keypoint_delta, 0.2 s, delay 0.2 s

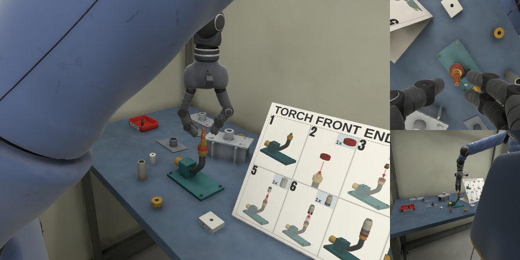R 31 307 709, 0 100 0, -100 0 0, 30, tips 0 -27 176, 15 25 178, -15 25 178. Camera 495, 1 41 91, 100 -2 0

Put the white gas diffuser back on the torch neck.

R478463518505499499496500499t500499500i500501500m500502500
